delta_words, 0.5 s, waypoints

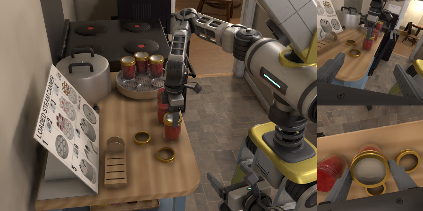R 59 791 1020, 0 100 0, 20 0 -98, 69. L 198 713 669, -36 17 92, 93 0 36, 94. Base. Camera 891, 0 59 81, 100 -1 0

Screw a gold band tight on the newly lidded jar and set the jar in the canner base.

R down 3 cw 53 close 10 L right 0 B500500500
